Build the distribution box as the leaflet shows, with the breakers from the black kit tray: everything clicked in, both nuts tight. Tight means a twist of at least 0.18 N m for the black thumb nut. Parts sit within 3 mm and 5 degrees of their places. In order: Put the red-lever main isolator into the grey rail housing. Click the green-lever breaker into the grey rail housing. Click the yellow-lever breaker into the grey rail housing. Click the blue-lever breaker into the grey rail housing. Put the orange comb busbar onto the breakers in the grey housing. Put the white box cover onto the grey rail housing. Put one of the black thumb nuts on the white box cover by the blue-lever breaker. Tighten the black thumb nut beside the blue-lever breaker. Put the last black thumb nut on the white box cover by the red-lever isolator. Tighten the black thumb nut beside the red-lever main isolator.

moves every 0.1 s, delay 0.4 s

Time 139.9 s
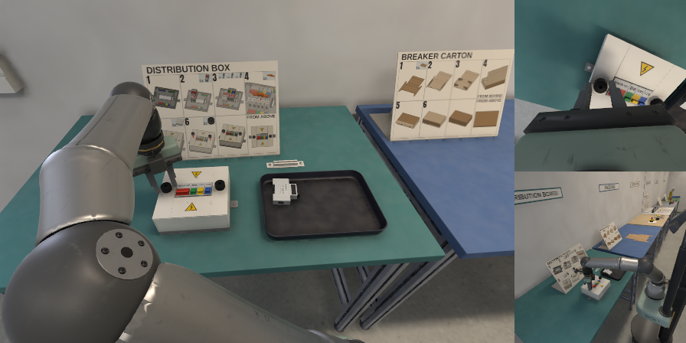C544 R443620357501600500586500551032e470553271

R500500500500449500500
R500499500500464500500
R500500500500481500483e501500501
R500501500500492500500
R500500500499501500500
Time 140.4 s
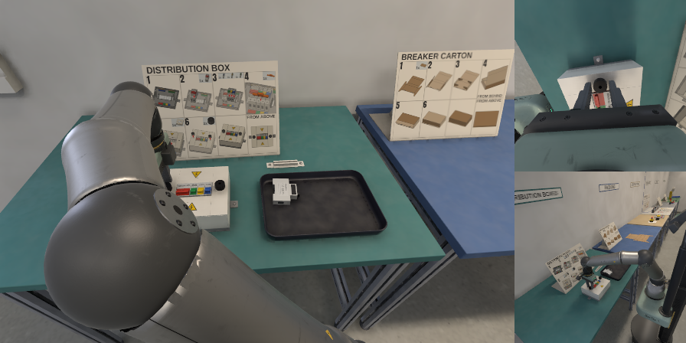C544 R443620357500600500488500599032e479546275

R500500500499522500500
R500500500500543500500
R500500500500553500500e483511491
R500500500500554499500
R500500500500553499500
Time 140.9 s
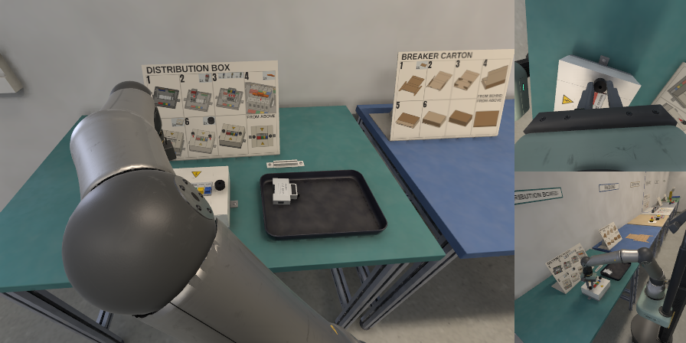C544 R443619357500600500455500589023e481545277

R500500500501553500500
R500500500501554499500
R500500500500553499500
R500500500500553500500e482518494
R500500500500554500500
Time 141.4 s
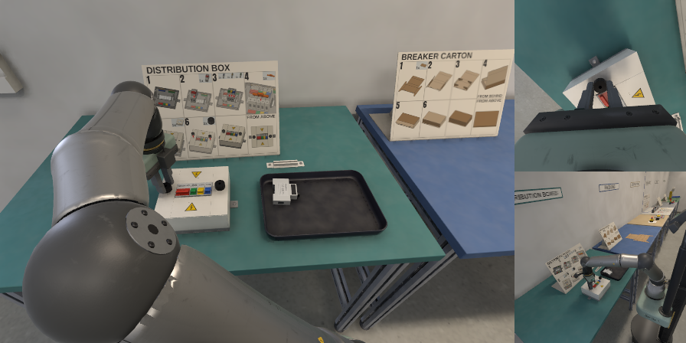C544 R443620357500600499545501590023e473550273

R500500500500553499500
R500500500500553499500
R499500500500554499500
R499500500500554499500
R499500500500553499500
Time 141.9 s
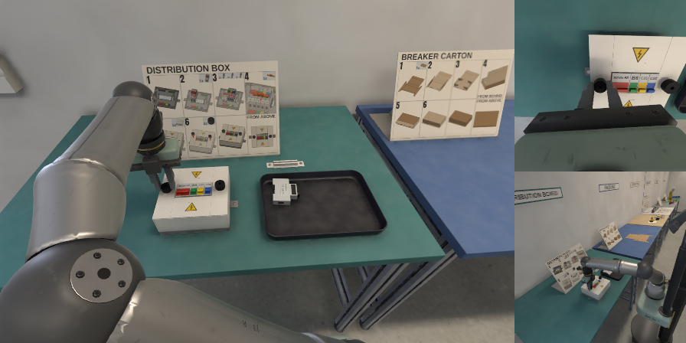C544 R443620357500600499600500508023e464559269

R499500500500553499500e487520499
R499500500500553500500
R499500500500553500500
R499500500500553500500
R499500500500554500500
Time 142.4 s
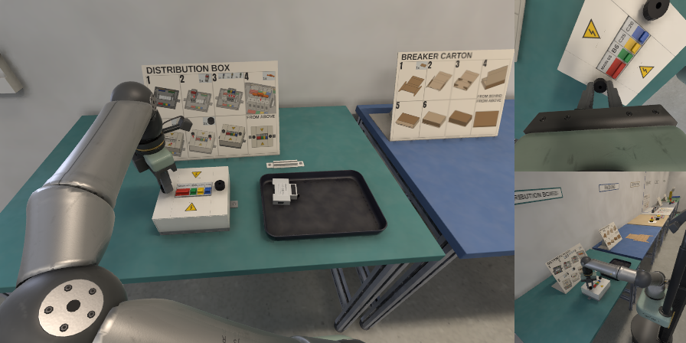C544 R443620357500600500559500419023e457568268

R499500500500554500500
R499500500500553500500e497507502
R499500500500553500500
R499500500500550500500
R499500500500531500500
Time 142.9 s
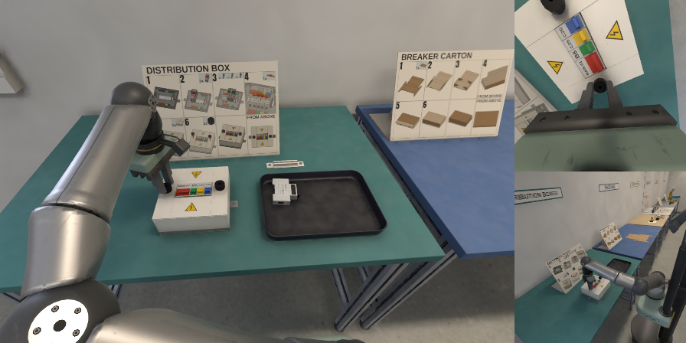C544 R443620357500600500461500408023e452577269

hold
hold
hold
R499500500500499500510
R499500500500494500509
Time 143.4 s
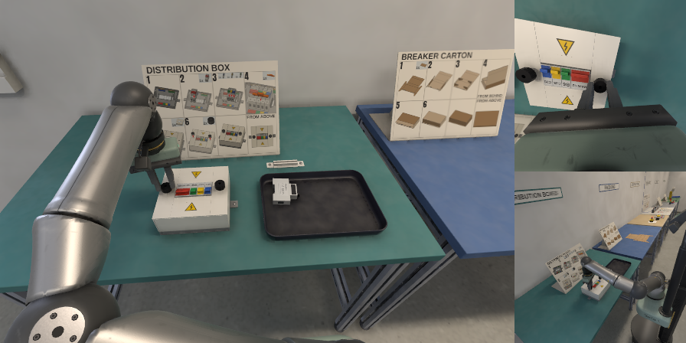C544 R443620357500600500404500471023e450582269

R500501500500475500500
R501500500500456500500
R501500500500447500500
R500500500500445500500
R500500500500445500500
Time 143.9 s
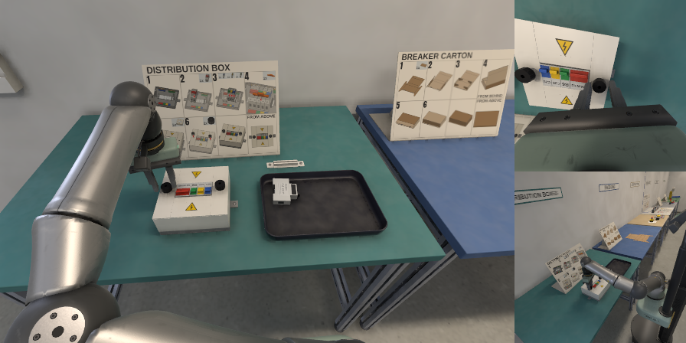C544 R442620357500600500407500464032e450582269

R500500500500446500500
R500500500500446500500
R500500500500445500500e510485499
R500499500501445500500
R500500500500445500500
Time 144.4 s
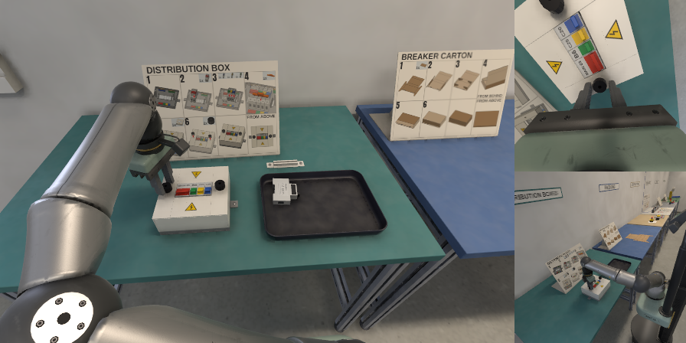C544 R443620357500600499471499404032e454573268

R500500500500446500500
R500500501500446500500
R500499500500445500500
R500500500500445501500e514485504
R500500500500446501500
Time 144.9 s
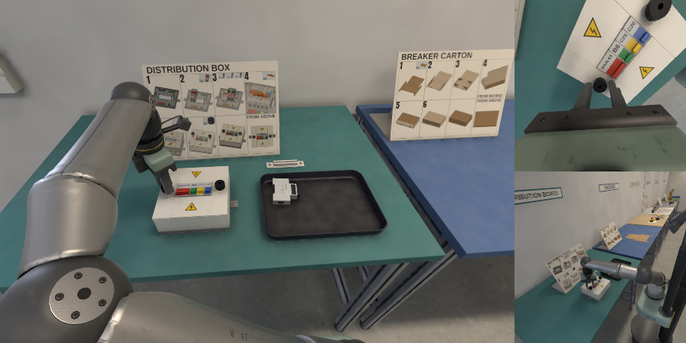C544 R442620357500600499576499435032e461563269

R500500500500446500500
R500499500500446500500
R500500500500445500500
R500500500500445500500
R500500500500446500500
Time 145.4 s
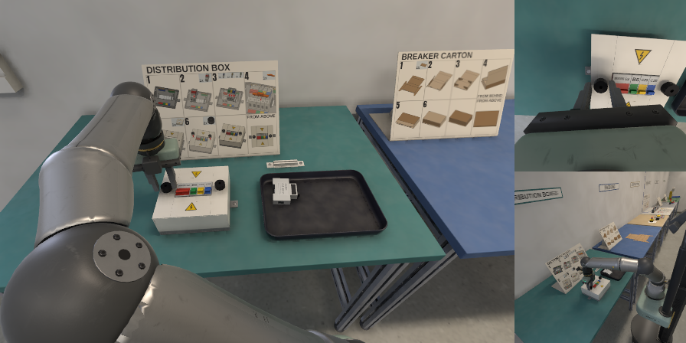C544 R443620357500600500595500532032e469554271

R500499500500446501500e514490507
R500500500499449501500e508494505
R500500500500464500500e501499501
R500500500500481500483
R500500499500492500500
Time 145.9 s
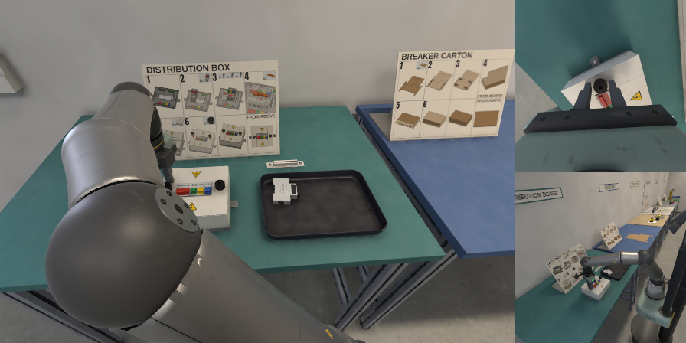C544 R442620357500600500519500598032e478547275

R500500500500501500500
R500500500500523500500
R500500500500544500500e486510492
R500500500500553500500
R500500500500555499500
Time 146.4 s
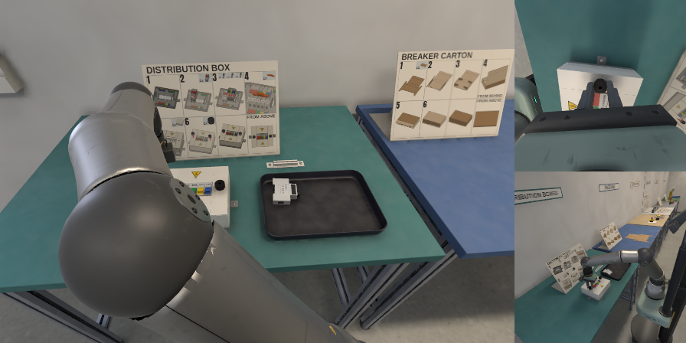C544 R442620357500600500472500596023e480545276

R500500500500555499500
R500500499500555500500
R500500499500554500500e482516492
R500500499500554499500
R500500499500554499500
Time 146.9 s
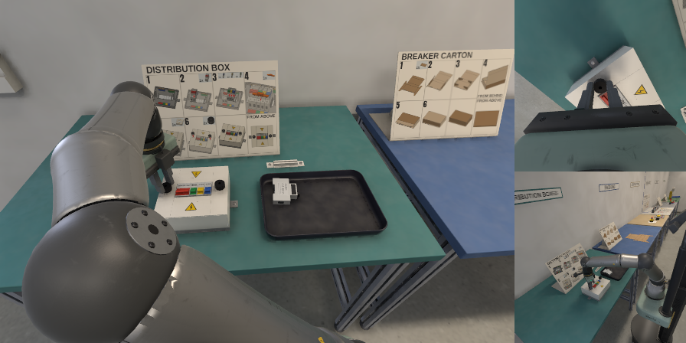C544 R443620357500600500555500583023e474550273

R500500499500555499500
R500500499500555499500
R499500499500554500500
R499500499500554500500
R499500499500555500500e486520499
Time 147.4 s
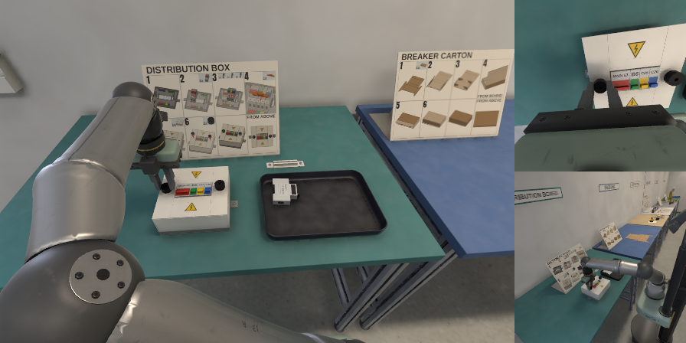C544 R443620357500600500600500505023e465558269

R499500499500555500500
R499500499500554500500
R499500499500554500500
R499500500500555500500
R499500500500555500500e490519503
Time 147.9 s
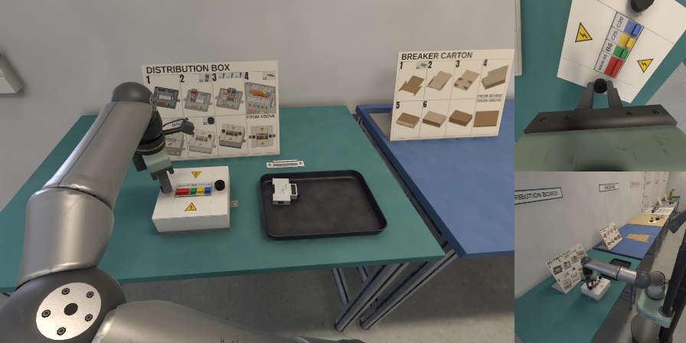C544 R443620357500600500554500416023e457568268

R499500500500554500500
R499500500500554500500
R499500500500551500500
R499500500500532500500
R499500500500511500500
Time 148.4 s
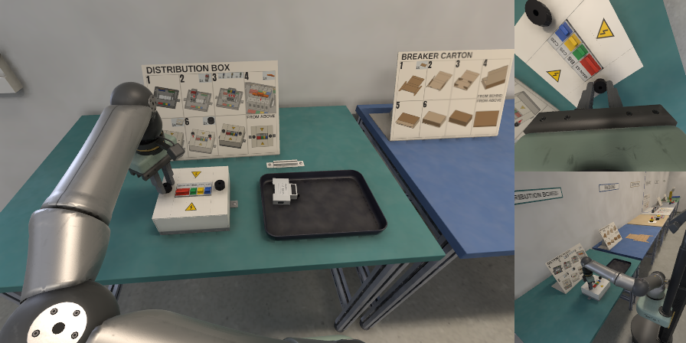C544 R443620357500600500445500416023e452578268

hold
hold
R499500501500498500510
R499500501500494500509
R499500500500475500500
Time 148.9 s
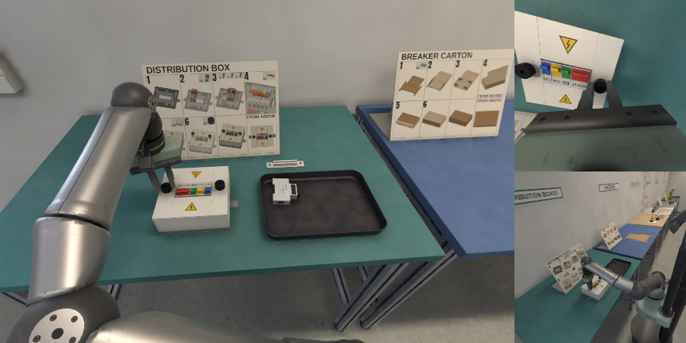C544 R443620357500600500408500462023e449583269

R501500500500455500500e504490498
R501500500500447500500
R500500500500446500500
R500500500500445500500
R500500501500445500500
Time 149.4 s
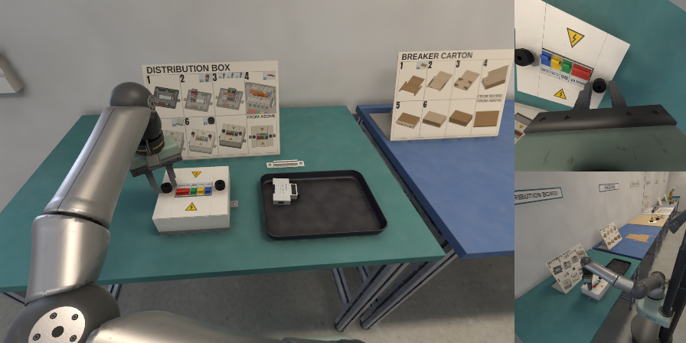C544 R442620357500600500421500439032e450581269

R500500500500445500500e509485499
R500499500500445500500
R500500500500446500500
R500500500500446500500
R500500500500445500500
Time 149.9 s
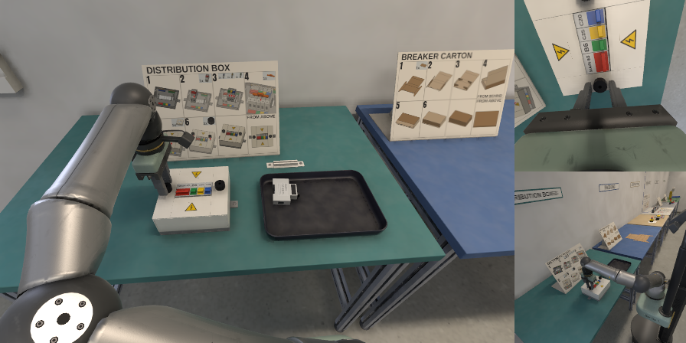C544 R443620357500600500513500401032e454573268

R500499500500445501500e512484502
R500499500500446501500
R500500500500446500500
R501500500500445500500
R500500500500445500500
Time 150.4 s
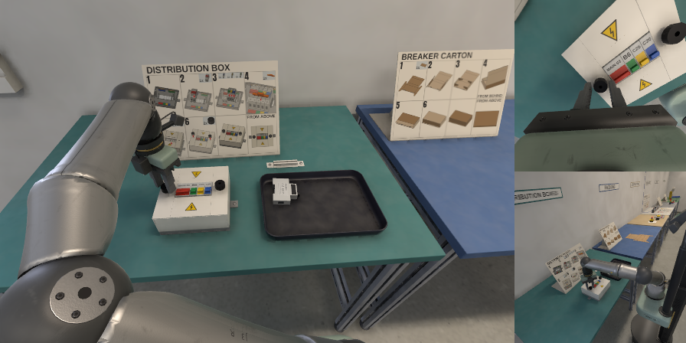C544 R443620357501600500588499452032e461563269

R500500500500446500500
R500500500500446500500
R500500500500446501500e515488506
R500499500500445501500
R500500500500445500500
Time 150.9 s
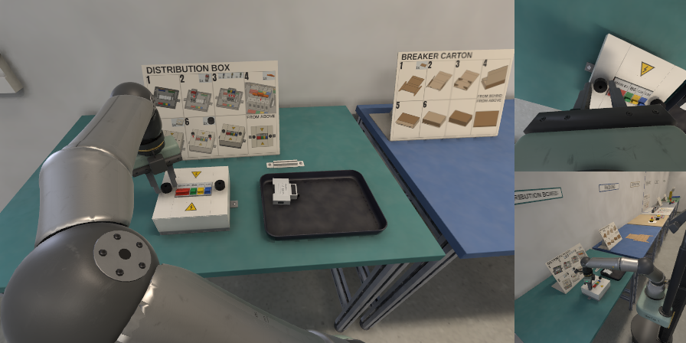C544 R443620357501600500579500561032e469554271

R500500500500449500500
R500500500500464500500
R500499500500481500483
R499500500500492500500
R500500500500501500500
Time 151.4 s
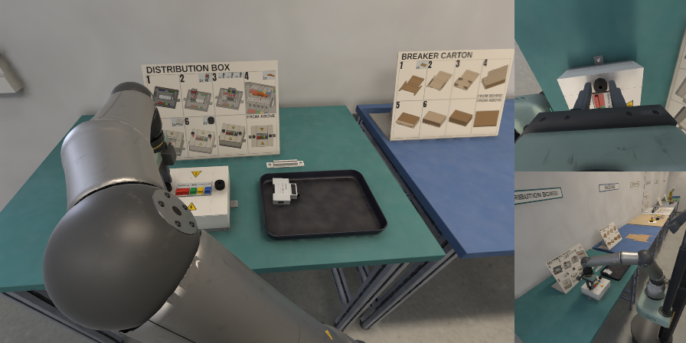C544 R443620357500600500498500600032e478547275

R500500500500523500500
R500500500500545500500e485509492
R500500500500553500500
R500500500500554500500
R500500500500555500500
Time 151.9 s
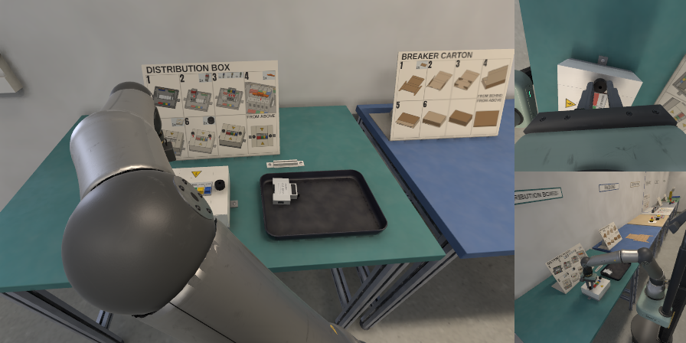C544 R443620357500600500463500593023e481545277

R500500500500555500500
R500500499500554499500e482517492
R500500499500554499500
R500500499500554499500
R500500499500555499500
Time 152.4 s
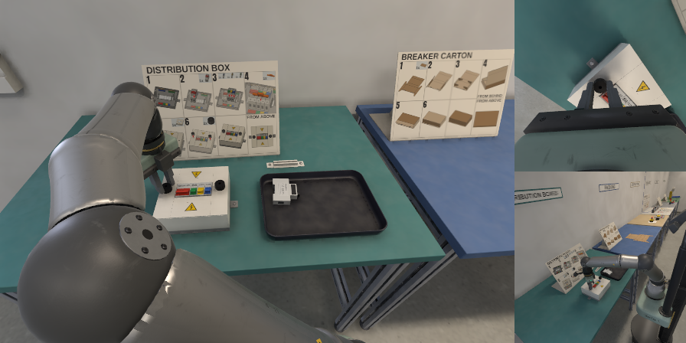C544 R443620357500600500555500583023e473551273

R500500499500555499500
R500500499500555499500
R499500499500555500500e484521497
R499500499500550500500
R499500499500531500500
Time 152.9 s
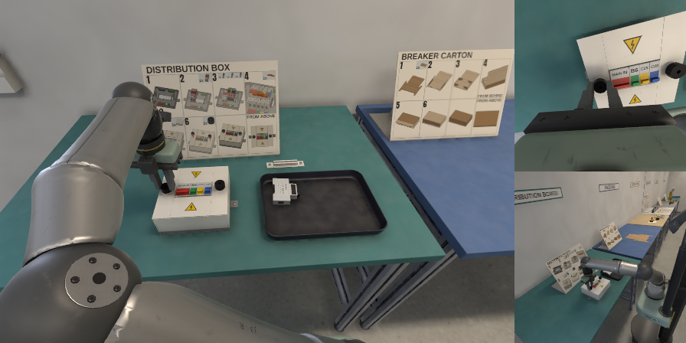C544 R443620357500600500600500494023e464559269

R499500499500511500500
hold
hold
R499500499500523500500
R499500499500545500500
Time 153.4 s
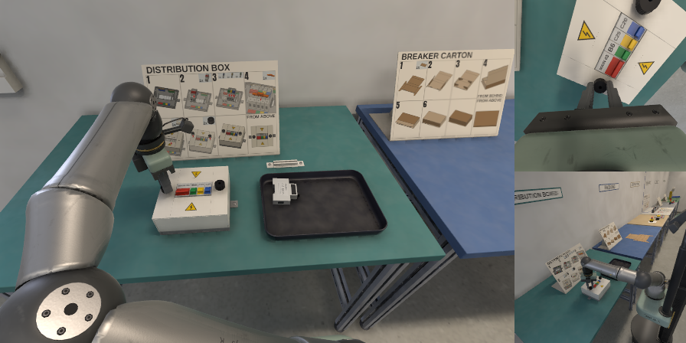C544 R443620357500600500559500419023e457568268

R499500500500552500500
R500500500500550500500
R501500500500532500500
hold
hold
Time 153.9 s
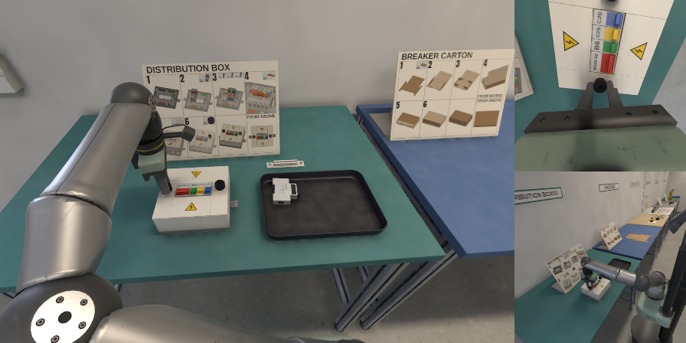C544 R442620357500600500518500402025e455571268

hold
R501500499499500500512
hold
hold
hold
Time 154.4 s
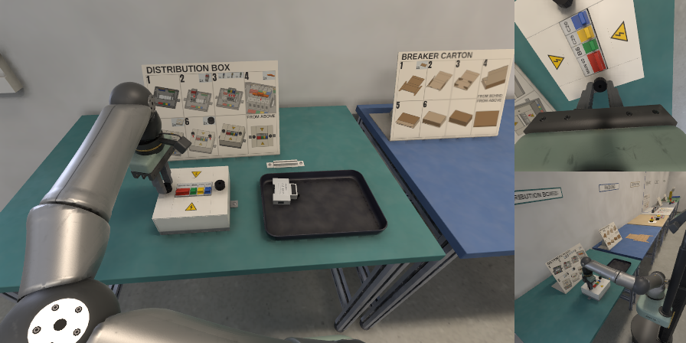C544 R442620357500600500481500402024e453575268

R500495501500500500503
R500486501
R501476499500500500507
R503468496
R507465492500500500510
R512465487e518472489
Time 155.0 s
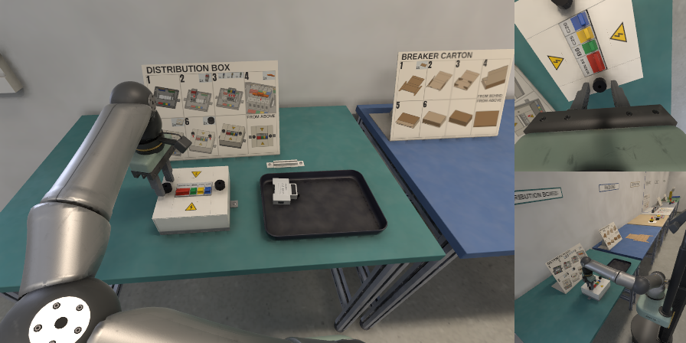C544 R443619357500600500481500402039e453574269

R515468483500500500509e521469485
R516470482e517477484
R514475484500500499505e512486487
R512481487
R507489492
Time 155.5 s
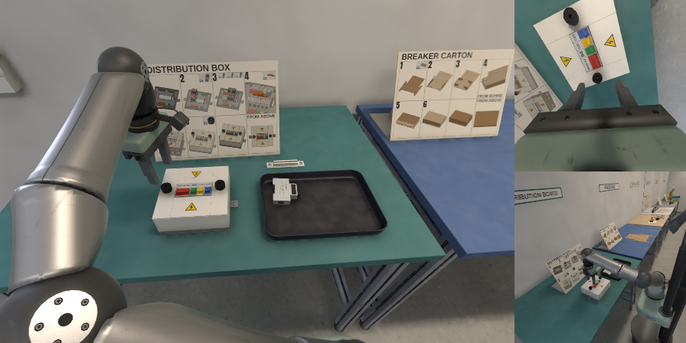C544 R446602354500600500480500402056e459565267

R502495497
R500499500
hold
hold
hold
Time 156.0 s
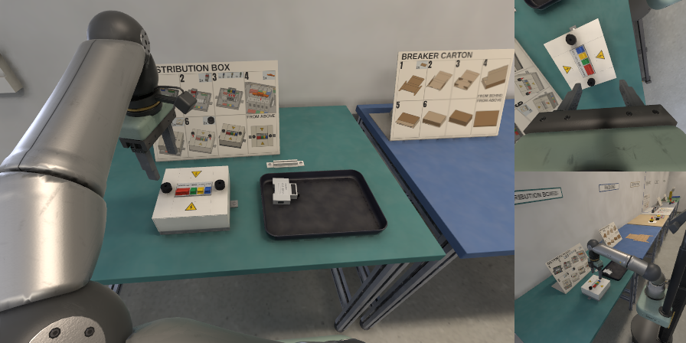C544 R452590346500600500480500402070e466557260

hold
hold
hold
hold
hold
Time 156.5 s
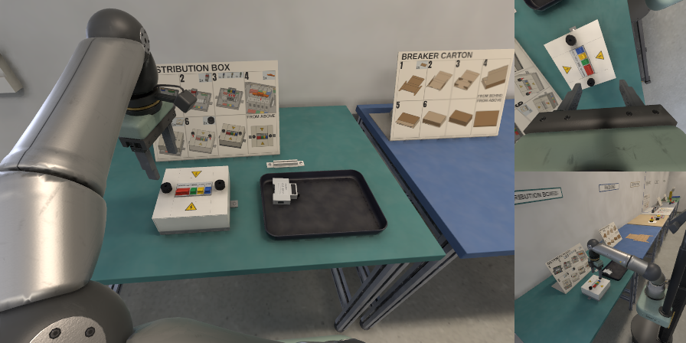C544 R453590346500600500480500402070e466557260

hold
hold
hold
hold
hold
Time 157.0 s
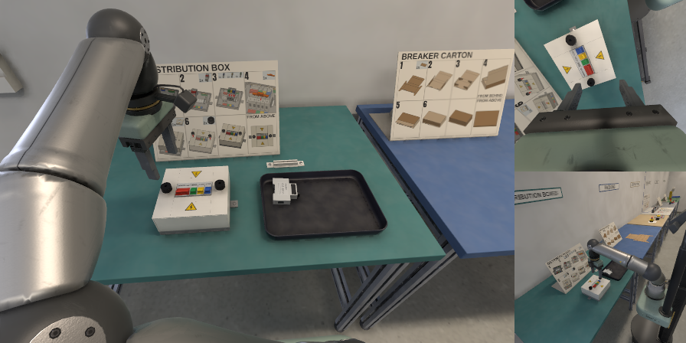C544 R453590346500600500480500402070e466557260

done
